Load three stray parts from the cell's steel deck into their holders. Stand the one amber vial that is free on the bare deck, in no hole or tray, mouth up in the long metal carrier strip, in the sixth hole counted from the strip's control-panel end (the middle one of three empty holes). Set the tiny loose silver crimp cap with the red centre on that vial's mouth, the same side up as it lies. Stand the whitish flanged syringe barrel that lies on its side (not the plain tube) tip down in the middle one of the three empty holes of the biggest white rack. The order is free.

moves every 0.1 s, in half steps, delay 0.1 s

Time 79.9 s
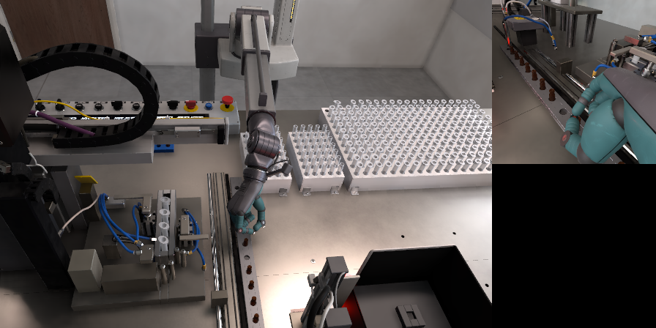C544 R521693384530583454425491435000t518537604i519557604m507533578r492529570l483531562e525657453

R485508490
R491510494
R494510498
R496506499
hold
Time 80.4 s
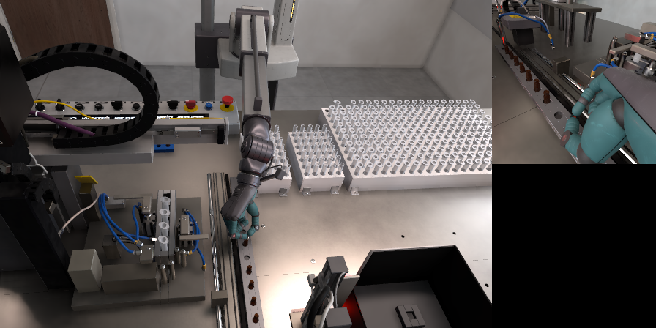C544 R519696382531583453425491435000t518537604i519557604m507533578r492529570l483531562e522659451

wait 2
R498502499
R497504501
R499504502
R500502500
hold
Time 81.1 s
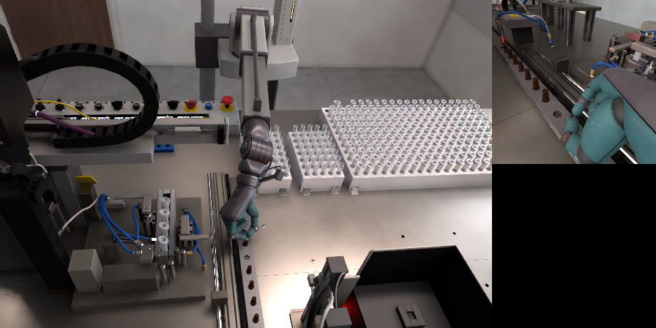C544 R518697382530583453425491435000t518537604i519557604m507533578r492529570l483531562e521660451

hold
hold
R500502500
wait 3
R498500499t500501499i500499499r500500499
Rt501500500i500499500r500500501l501500500
